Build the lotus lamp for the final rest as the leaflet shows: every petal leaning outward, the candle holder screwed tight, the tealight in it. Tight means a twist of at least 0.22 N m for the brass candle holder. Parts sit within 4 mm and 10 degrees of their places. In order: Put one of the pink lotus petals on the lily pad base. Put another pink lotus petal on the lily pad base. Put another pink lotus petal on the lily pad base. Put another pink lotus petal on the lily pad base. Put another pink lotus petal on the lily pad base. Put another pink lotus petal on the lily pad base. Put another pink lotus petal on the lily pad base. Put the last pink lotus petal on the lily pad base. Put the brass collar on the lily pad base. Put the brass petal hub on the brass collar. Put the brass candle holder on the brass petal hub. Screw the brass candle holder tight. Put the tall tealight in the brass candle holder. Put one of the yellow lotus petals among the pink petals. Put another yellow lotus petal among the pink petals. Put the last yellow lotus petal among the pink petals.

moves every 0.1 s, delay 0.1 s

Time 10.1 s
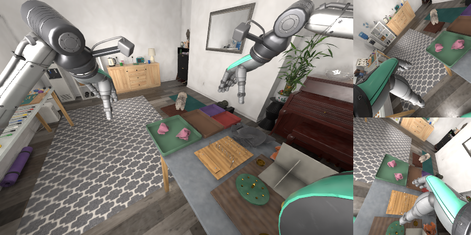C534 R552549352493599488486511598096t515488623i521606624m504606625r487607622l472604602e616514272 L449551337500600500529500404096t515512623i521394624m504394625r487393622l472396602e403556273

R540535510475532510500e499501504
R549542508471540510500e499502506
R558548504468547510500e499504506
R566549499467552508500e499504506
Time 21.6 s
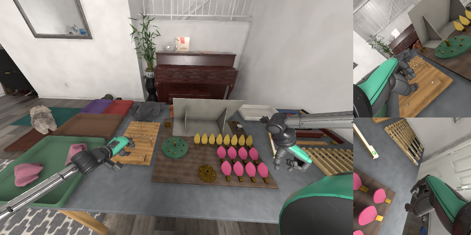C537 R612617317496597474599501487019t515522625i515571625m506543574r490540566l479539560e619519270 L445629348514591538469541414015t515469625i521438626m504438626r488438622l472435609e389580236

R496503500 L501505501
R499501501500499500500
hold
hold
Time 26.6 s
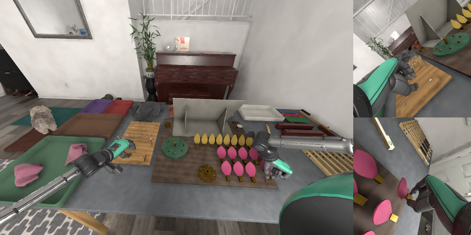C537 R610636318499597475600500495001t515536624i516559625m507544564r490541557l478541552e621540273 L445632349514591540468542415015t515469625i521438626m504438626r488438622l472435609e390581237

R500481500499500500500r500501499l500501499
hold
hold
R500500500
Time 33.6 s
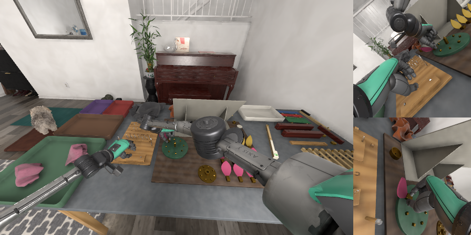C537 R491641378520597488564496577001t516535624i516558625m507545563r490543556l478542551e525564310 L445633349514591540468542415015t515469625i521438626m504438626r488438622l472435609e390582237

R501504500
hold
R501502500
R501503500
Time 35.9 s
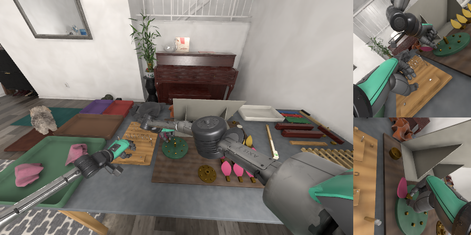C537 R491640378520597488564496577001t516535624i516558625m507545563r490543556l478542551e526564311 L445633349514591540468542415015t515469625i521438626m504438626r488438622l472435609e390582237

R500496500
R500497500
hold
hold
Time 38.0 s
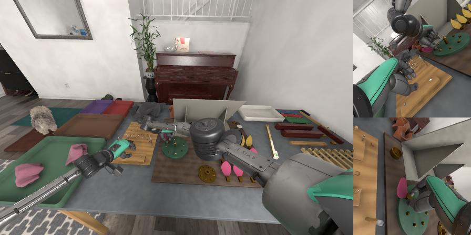C537 R491642378520597489564496577001t516536624i516559625m507545563r490543556l478542551e524565310 L445633349514591540468542415015t515469625i521438626m504438626r488438622l472435609e390582237

R500507499
hold
hold
hold
R501508499e500507499
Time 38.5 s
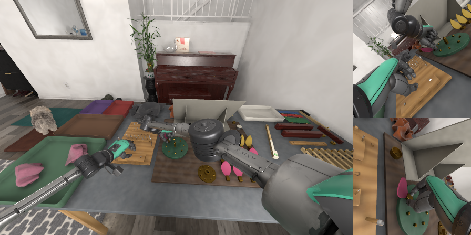C536 R491642378520597489564496576001t515536624i516559625m507545563r490543556l478542551e524566309 L445633349514591540468542415015t515469625i521438626m504438626r488438622l472435609e390582237

R501510499e500509498
R501511499t504534483e498508497
R501513499e497508496
hold
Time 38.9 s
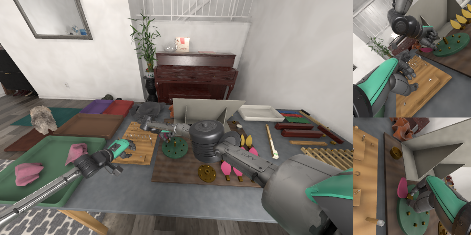C536 R491642379520597489564495576001t515536624i516559625m507545563r490543556l478542551e523567309 L445632349514591540468542415015t515469625i521438626m504438626r488438622l472435609e390582237

R502513498
hold
hold
hold
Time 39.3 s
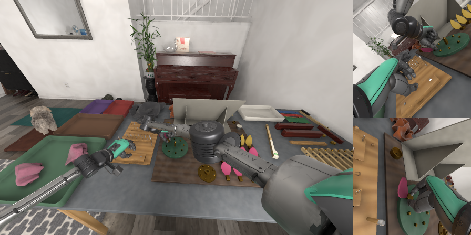C537 R491642379520597489564495576001t514536624i516559625m507545563r490543556l478542551e524567309 L445632349514591540468542415015t515469625i521438626m504438626r488438622l472435609e390582237

R502510499
R502507499
R502503499
R501500499
R501498499
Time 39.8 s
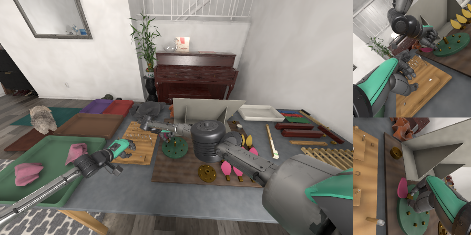C537 R491641378520597489564496577001t515536624i516559625m507545563r490543556l478542551e525566310 L445632349514591540468542415015t515469625i521438626m504438626r488438622l472435609e390581237

R501496499
hold
hold
hold
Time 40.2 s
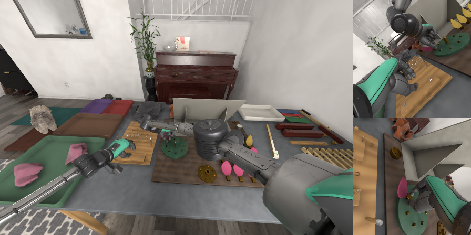C537 R491640377520597488564496577001t515536624i516559625m507545563r490543556l478542551e527566310 L445632349514591540468542415015t515469625i521438626m504438626r488438622l472435609e390581236

R500497499
R500495499
R500495499
R500495499
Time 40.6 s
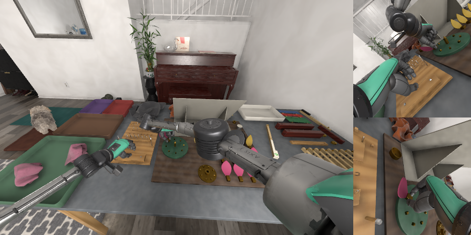C537 R491639377520597488564496577001t515536624i516559625m507545563r490543556l478542551e527565310 L445632349514591540468542415015t515469625i521438626m504438626r488438622l472435609e390581236

hold
hold
R499501501
R499503501
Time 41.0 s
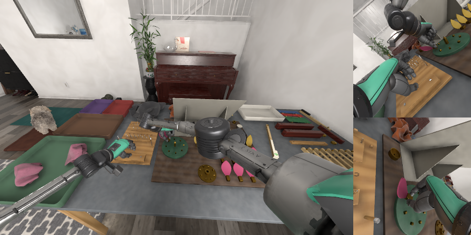C537 R491639377520597488564496577001t515536624i516559625m507545563r490543556l478542551e527565310 L445632349514591540468542415015t515469625i521438626m504438626r488438622l472435609e390581237

R500503500
R501503499
R501503499
R501503499
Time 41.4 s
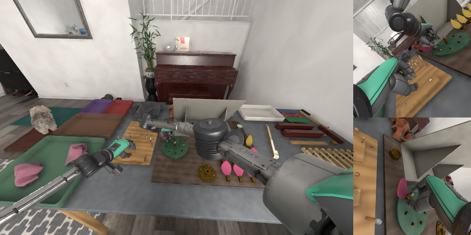C537 R491640377520597488564496577001t515536624i516559625m507545563r490543556l478542551e527566310 L445632349514591540468542415015t515469625i521438626m504438626r488438622l472435609e390581236

R500504499
R500505499
R500505499
R500505499
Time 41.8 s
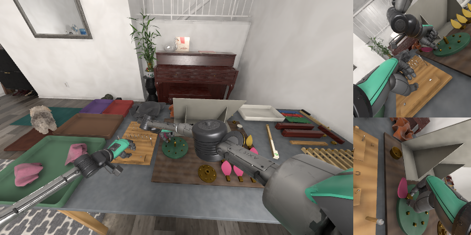C537 R491641377520597488564496577001t515536624i516559625m507545563r490543556l478542551e526566309 L445632349514591540468542415015t515469625i521438626m504438626r488438622l472435609e390581236

R500507498
R501508498
R501509499
hold
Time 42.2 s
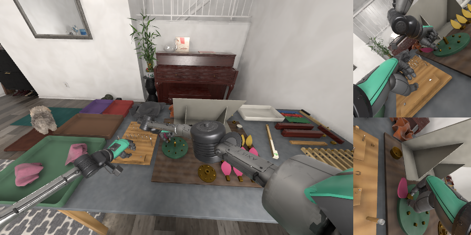C537 R491642378520597489564495577001t515536624i516559625m507545563r490543556l478542551e525567309 L445632349514591540468542415015t515469625i521438626m504438626r488438622l472435609e390581237

hold
hold
R501505498
R501502498
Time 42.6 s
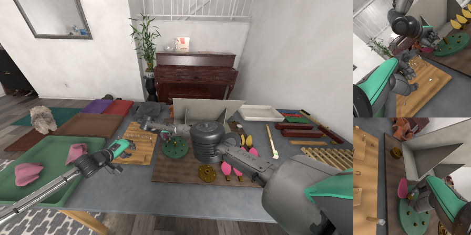C537 R491642378520597489564495577001t514536624i516559625m507545563r490543556l478542551e525567309 L445632349514591540468542415015t515469625i521438626m504438626r488438622l472435609e390581237

R501501499
hold
hold
Rt503526489i505474488
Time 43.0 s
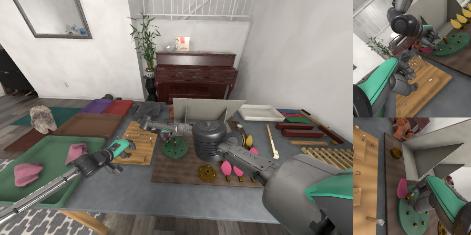C537 R491641377520597489564496577001t515536624i516559625m507545563r490543556l478542551e526567309 L445632349514591540468542415015t515469625i521438626m504438626r488438622l472435609e390581236

Rt501509497i502490497
Rt500499500i500501500
Rt500499500
Rt500498500i500501500
Rt500498500i500501500
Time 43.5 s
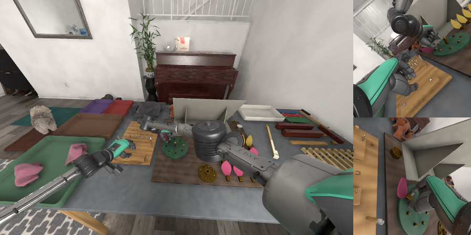C537 R491641377520597488564496577004t515534624i516562626m507545563r490543556l478542551e526567309 L445632349514591540468542415015t515469625i521438626m504438626r488438622l472435609e390581237

Rt500493500i500505500m500500502r500499501l500499501
Rt500488500i499510499m500499505r500499502
R500501499t500486500i499508499m500499504r500500505l501498505
Rt500488501i499503500m500498505r500499504l501499504
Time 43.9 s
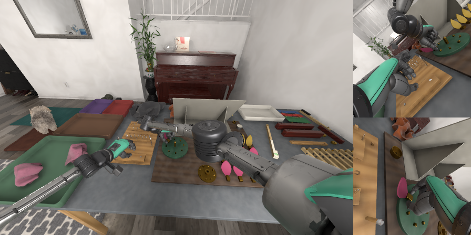C537 R491642377520597488564496577015t515527623i515570625m507544567r490542558l478540553e526567309 L445632349514591540468542415015t515469625i521438626m504438626r488438622l472435609e390581236

R500499499t501490501m499500506r500499507l501498504
R500491499m499500506l501499503
R500481499m500501503r500499504
R504472498500498500500t500503501m500501502r500500502l500500502
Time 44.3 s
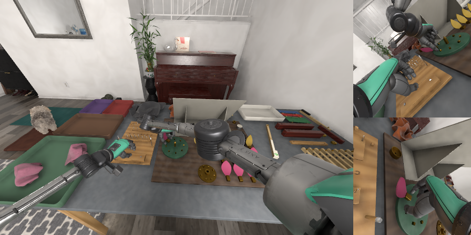C537 R491639377520597488564496577024t515518624i515570626m506543573r490541564l479539557e527566310 L445632349514591540468542415015t515469625i521438626m504438626r488438622l472435609e390581236

R508467495500494500500t499506500r500500501e533481516
R517468491499489500500m500500501l500500501
R524472487499485500500l500501501
R529476484499483500500t500502500
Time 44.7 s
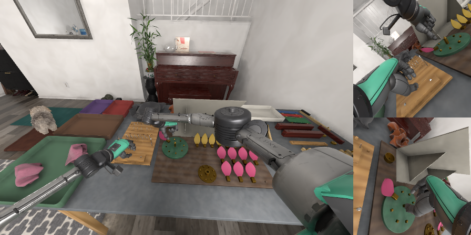C537 R496626374521597491554496584019t515523624i515570626m506544574r490541566l479539559e542559316 L445633349514591540468542415015t515469625i521438626m504438626r488438622l472435609e390581237

R530478483499483499500l500500501
R530485483499483499500
R529492484499483500500
R529497484499483500500
